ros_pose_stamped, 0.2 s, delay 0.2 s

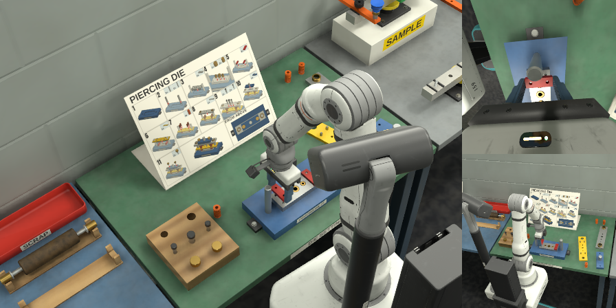R 374 9 83, 0 0 -100, 100 8 0, 56. Base. Camera -519 674 1556, 56 -33 -76, -55 -83 -5
pose: {position: {x: 0.3735, y: 0.0094, z: 0.0833}, orientation: {x: 0.677, y: 0.736, z: -0.002, w: 0.002}}
gripper: {position: 0.0556}
base: {forward: 0.0000, left: 0.0000, turn_left: 0.000}

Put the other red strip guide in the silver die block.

pose: {position: {x: 0.3720, y: 0.0110, z: 0.0811}, orientation: {x: 0.677, y: 0.736, z: 0.000, w: 0.001}}
gripper: {position: 0.0466}
base: {forward: -0.0001, left: 0.0000, turn_left: 0.000}
